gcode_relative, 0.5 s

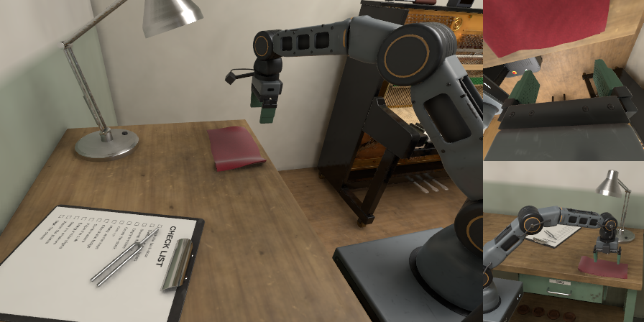R 576 254 107, 6 1 -100, 100 -2 6, 94. Camera -117 518 412, 80 -24 -55, -25 -97 6

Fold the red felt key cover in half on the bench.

G91 G1 X-34.4 Y-55.3 Z26.0 A-0.4 B2.3 C0.0 S93.9
